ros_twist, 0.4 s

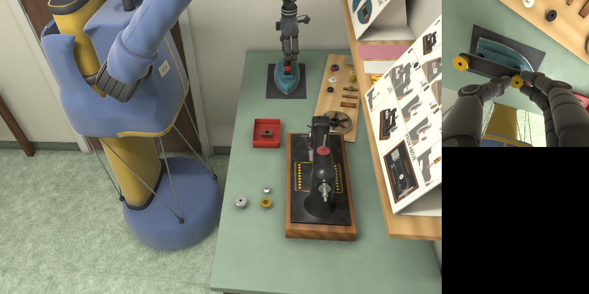R 602 184 935, -1 0 -100, 36 -93 0, 15, tips 0 -19 176, 15 19 177, -15 19 177. Base. Camera 703 -1213 1801, -21 68 -70, 97 21 -9

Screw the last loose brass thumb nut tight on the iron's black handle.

twist: {linear: {x: 0.003, y: 0.001, z: 0.001}, angular: {x: -0.01, y: -0.01, z: -1.89}}
gripper: {position: 0.000}
thumb: {thumb_x: 0.000, thumb_y: -0.012, thumb_z: 0.006}
index: {index_x: 0.000, index_y: 0.006, index_z: 0.002}
middle: {middle_x: 0.000, middle_y: 0.007, middle_z: 0.003}
cmd_vel: {linear: {x: 0.000, y: 0.000}, angular: {z: 0.000}}
